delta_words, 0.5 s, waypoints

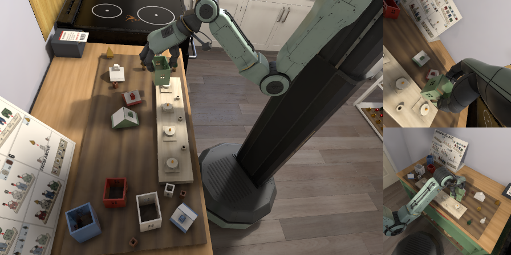R -39 518 686, -8 97 24, -95 0 -30, 52, tips 20 19 149, 31 89 150, 8 89 150, -13 52 67. Base. Camera 695, 12 78 61, 99 -15 0

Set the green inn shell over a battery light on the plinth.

R right 23 down 32 away 38 cw 10 close 15t500511499i499494499m500496499r500500500
